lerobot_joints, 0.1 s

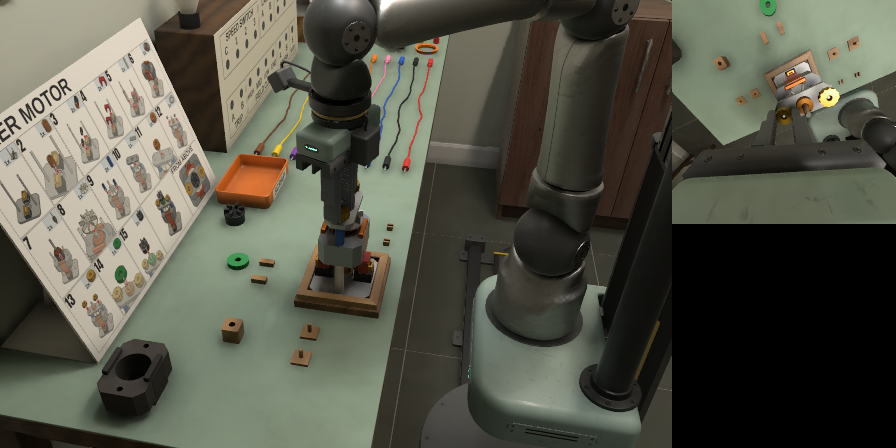R joints -54 -3 -16 96 -1 87 60, 341 230 156, 0 0 -100, -36 -93 0, 21. Torso joints 250. Camera 210 873 597, 17 -80 -58, -98 -20 0
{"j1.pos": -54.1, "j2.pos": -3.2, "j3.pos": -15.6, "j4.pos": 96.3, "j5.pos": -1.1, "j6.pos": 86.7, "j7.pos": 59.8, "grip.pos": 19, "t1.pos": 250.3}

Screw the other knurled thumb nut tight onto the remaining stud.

{"j1.pos": -52.3, "j2.pos": -3.0, "j3.pos": -13.9, "j4.pos": 96.2, "j5.pos": -0.9, "j6.pos": 86.9, "j7.pos": 88.0, "grip.pos": 0, "t1.pos": 250.3}
